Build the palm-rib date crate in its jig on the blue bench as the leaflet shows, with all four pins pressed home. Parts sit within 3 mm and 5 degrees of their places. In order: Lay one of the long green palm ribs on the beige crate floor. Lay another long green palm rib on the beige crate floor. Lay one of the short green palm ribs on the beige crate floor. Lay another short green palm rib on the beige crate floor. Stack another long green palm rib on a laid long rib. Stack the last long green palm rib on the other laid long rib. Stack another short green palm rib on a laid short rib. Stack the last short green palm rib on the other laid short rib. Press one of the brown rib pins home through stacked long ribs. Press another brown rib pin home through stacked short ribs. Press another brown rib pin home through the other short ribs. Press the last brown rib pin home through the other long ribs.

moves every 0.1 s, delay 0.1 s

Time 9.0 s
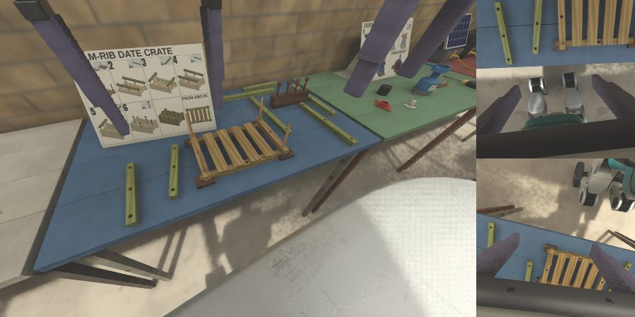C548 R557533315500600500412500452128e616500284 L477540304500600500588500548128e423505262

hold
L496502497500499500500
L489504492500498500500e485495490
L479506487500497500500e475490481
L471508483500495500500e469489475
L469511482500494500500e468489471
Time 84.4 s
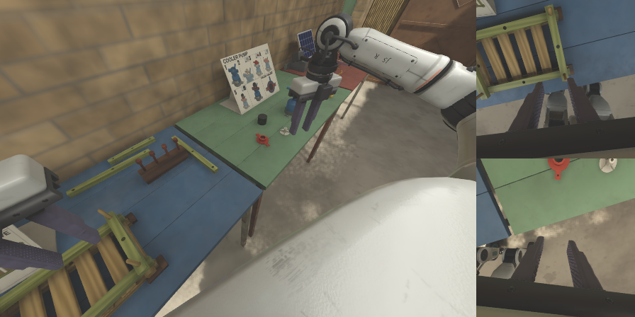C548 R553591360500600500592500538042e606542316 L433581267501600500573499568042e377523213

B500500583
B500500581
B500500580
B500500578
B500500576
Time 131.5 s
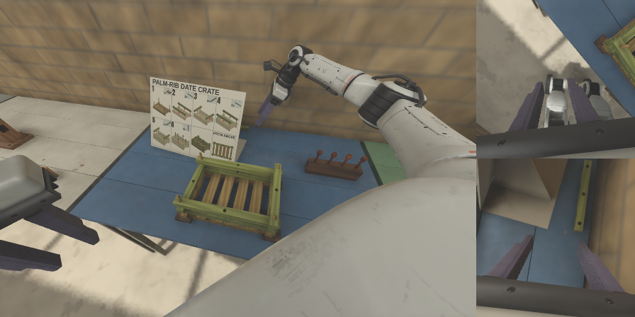C548 R525608403460591509521500598080e582550329 L432581267501600500572500569042e377524217

R512500498500502500500 L499500498500499500500 B500500514
R514500498500502500500 L498500498 B500500515
R517500498500503500500 L498500498 B500500517
R518500498499503500500 L499500498500499500500 B500500518
R520500498499503500500 L499500498 B500500519
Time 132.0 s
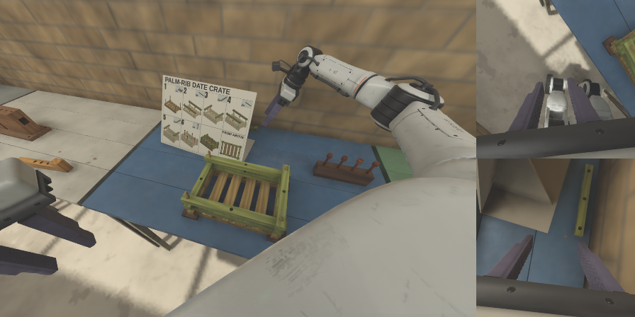C548 R533608402461591510525500597080e589550326 L432581266501600500571500571042e376524216

R522500497500503500500 B500500520
R524500496500504500500 L500500499 B500500521
R526500495500504500500 L499500498 B500500522
R526500495500504500500 L499500499500499500500 B500500523
R526500495500504500500 L499500499 B500500523
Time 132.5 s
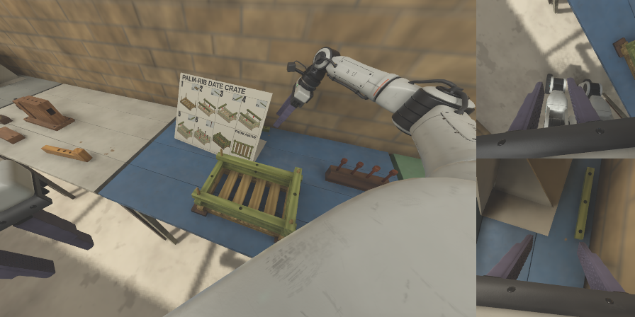C548 R545608400461591513532500595080e598550321 L431581265501600500571500571042e376524216

R527501494500504500500 B500500523
R529500493500504500500 B500500523
R529500492500505500500 B500500524
R528500492500505500500 B500500524
R527500492500504500500 B500500523
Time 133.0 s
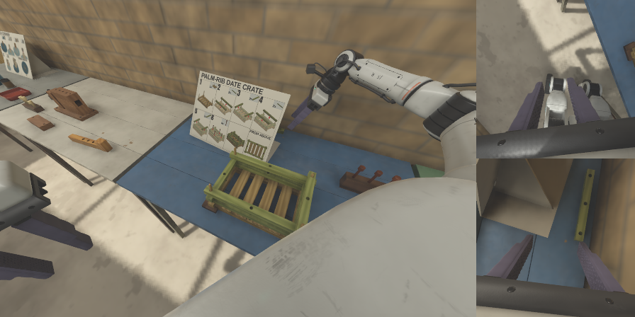C548 R562608396463591517541500591080e609548313 L431581265501600500570499571042e376524214

R528500491499504500500 B500500522
R528500490499504500500 B500500522
R527500490500504500500 B500500521
R526500490500504500500 L501500501 B500500520
R525500491500504500500 B500500519
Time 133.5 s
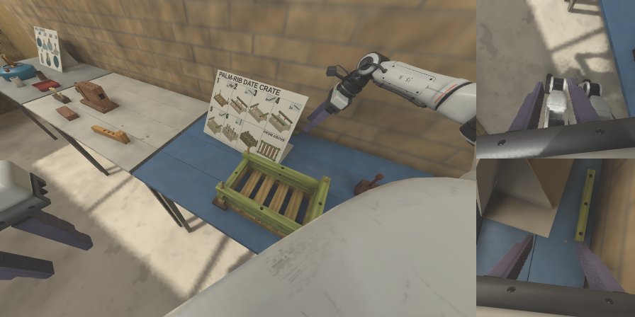C548 R577608391464591520548500588080e617544304 L431581265501600500570499571042e376524215

R523500491500504500500 L501500501500501500500 B500500518
R522500490500504500500 L501500501 B500500517
R521500490500504500500 L501500502 B500500516
R520501491499503500500 L501500502 B500500514
R518500492500503500500 L501500502500501500500 B500500512
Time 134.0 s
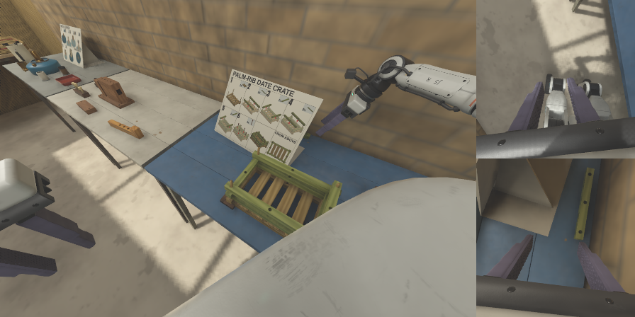C548 R589608385466591522554500584080e622541297 L432581266501600500571499571042e376524216

R516500492500503500500 L501500502 B500500510
R514500492500502500500 L501500502500501500500 B500500509
R512500494500502500500 L502500502 B500500507
R510500495 L502500502500501500500 B500500505
R508500496500501500500 L502500502
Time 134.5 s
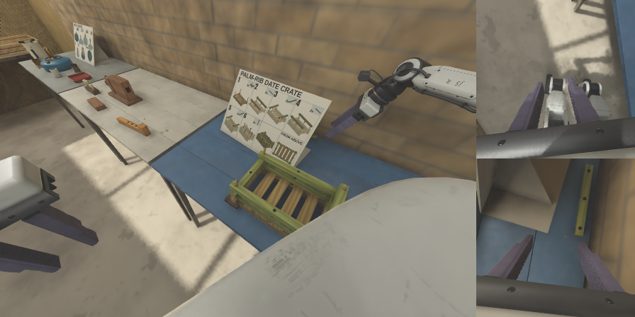C548 R597608382467591524558500582080e625538291 L432581267501600500572499569042e377524217

R506500497500501500500 L501500502500501500500 B500500501
R505500497 L501500502
R503500498499501500500
R502500499 L501500501
R501501499500500500500
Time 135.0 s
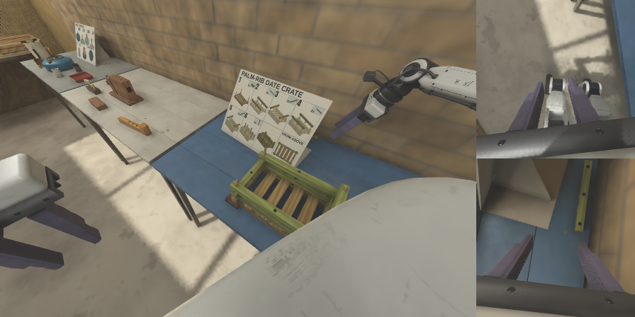C548 R599608380467591524559500581080e626537290 L433581268501600500573500569042e377524218

hold
R500500500
hold
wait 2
R498504504500500500492
R495508508
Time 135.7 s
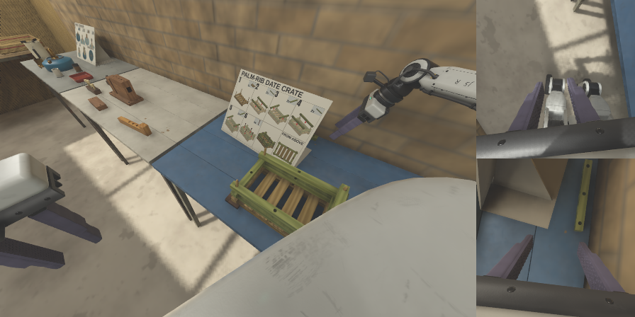C548 R599609381467591524559500581080e626537291 L433581268501600500573499569042e377524219

R491513513
R489516517501501499500
R489518520
R489518520501500499500
R488518519501500499500
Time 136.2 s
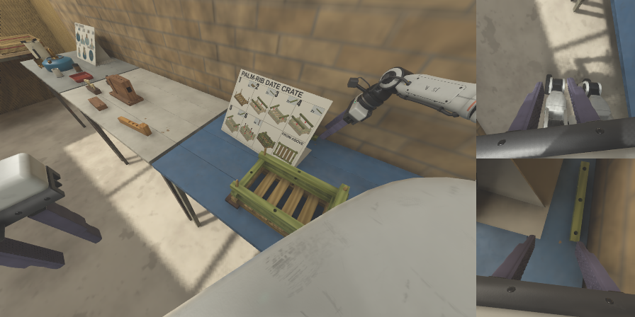C548 R594617389468591524559499580072e622542298 L433581268501600500573499569042e377524218

R489517519
R490517520502501499500
R490517519
R492514515
R494510511
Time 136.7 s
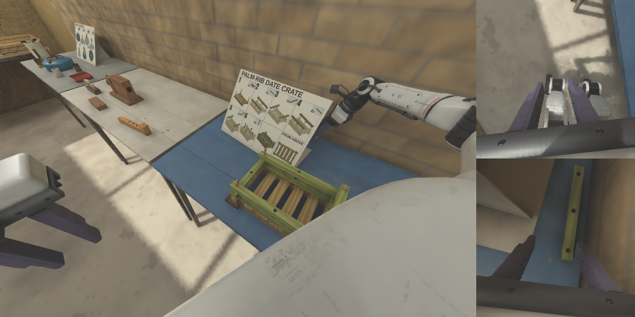C548 R588626399469591526560498580072e614549307 L433581268501600500573499569042e377524218

R497505506
hold
hold
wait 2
R501502501
R501504503
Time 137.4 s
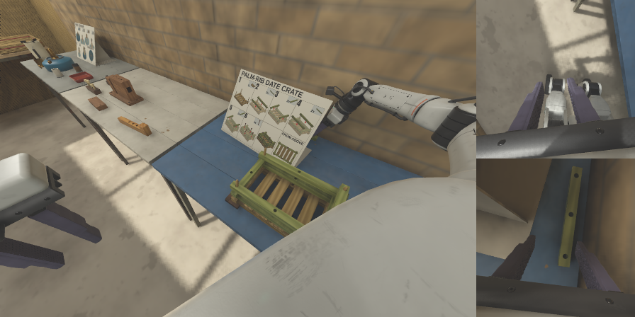C548 R587628402469591527560497580072e611551310 L433581268501600500573499569042e377524218

R500505503501500499500
R500505502
R500505501500500500500
R500505501
R500505502
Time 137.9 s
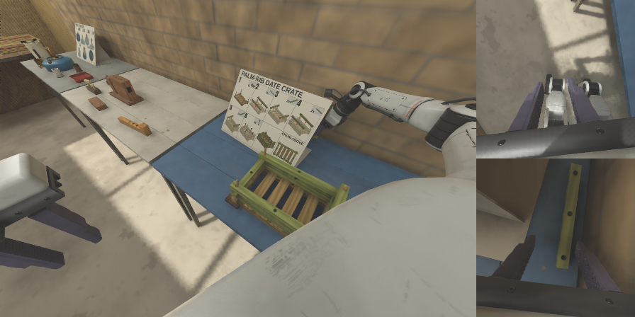C548 R587631403469591527560496580072e609553312 L433581268501600500573499569042e377524218

R499505502
R498505501
R499505501
R499505501
R498505501
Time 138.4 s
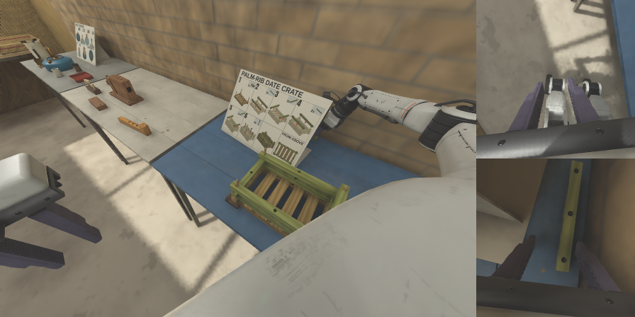C548 R586634404469591527560496580072e608554313 L433581268501600500573499569042e377524218

R498505501
R498506501
R499504501
hold
hold
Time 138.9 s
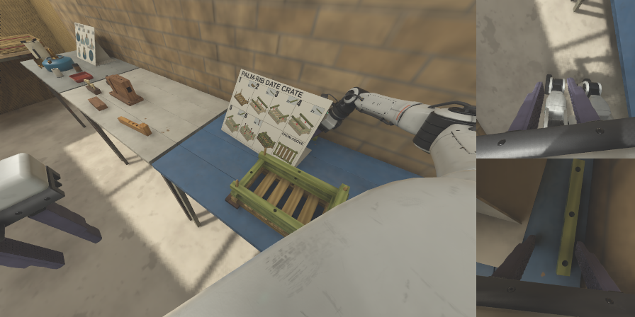C548 R586636404469591527560496580072e606555313 L433581268501600500573499569042e377524218

R500500500500500500490
hold
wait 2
R500500500500500500490
hold
R500500500500500500490
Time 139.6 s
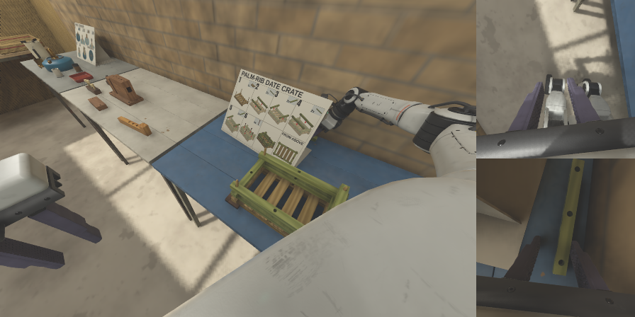C548 R586636404469591527560496580052e606555313 L433581268501600500573499569042e377524218

hold
R500500500500500500492
hold
R500500500500500500493
hold
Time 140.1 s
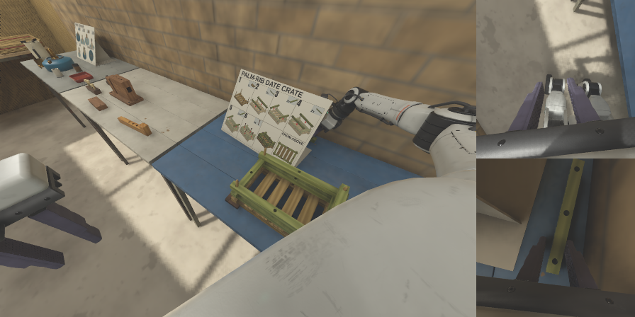C548 R586636404469591527560496580028e606555313 L433581268501600500573499569042e377524218

R500500500500500500493
hold
R500500500500500500497
hold
R500500500500500500490
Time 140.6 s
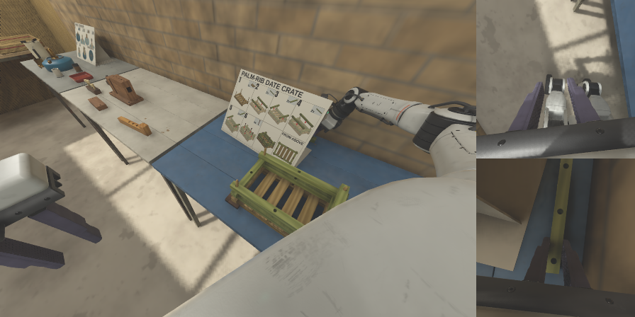C548 R586636404469591527560496580022e606555313 L433581268501600500573499569042e377524218

R500500500500500500490
R500500500500500500490
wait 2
R503493497
R508487492
R516486485
R522489479
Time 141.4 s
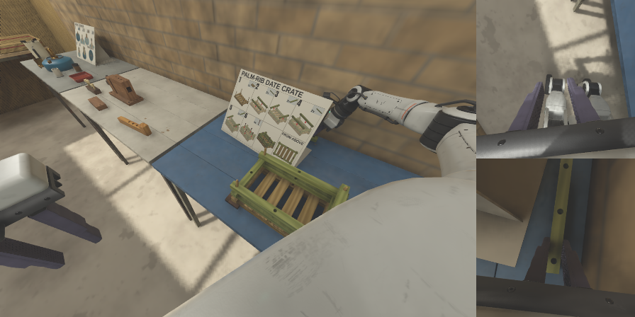C548 R588633402470591527560496580021e611552309 L433581268501600500573499569042e377524218

R525492477499500501500
R527494476
R528495476
R528496476
R528496477
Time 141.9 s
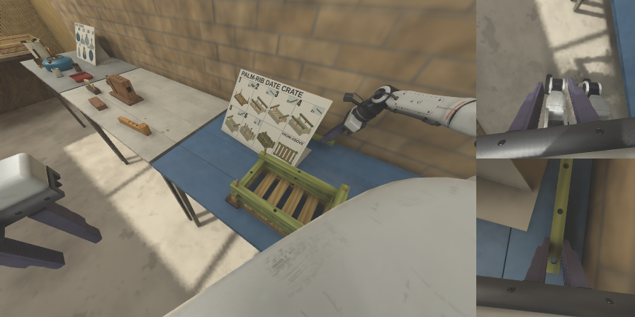C548 R603629389469591527560497580021e621544298 L433581268501600500573499569042e377524218

R528496477
R528495477
R528494476
R528494475499500501500
R528494474e507490483
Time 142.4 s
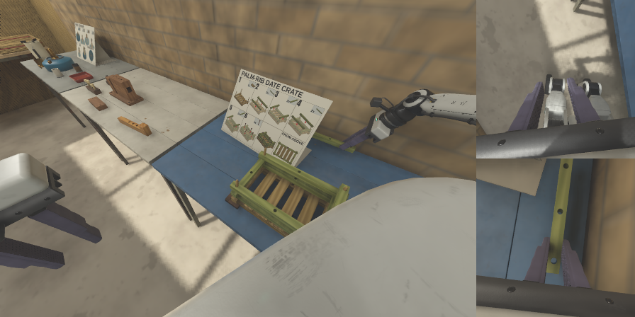C548 R618626376469591527560497580021e626535289 L433581268501600500573499569042e377524218

R528494474
R525493475
R521494480
R515496486
R508498493
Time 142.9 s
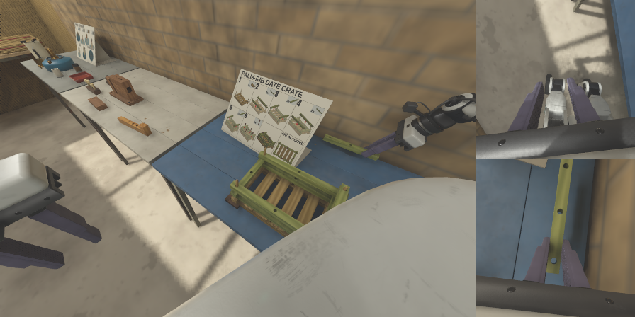C548 R631623364469591526560498580021e628531282 L433581268501600500573499569042e377524218

hold
hold
hold
R496493494500497500500
R492485488499493500500
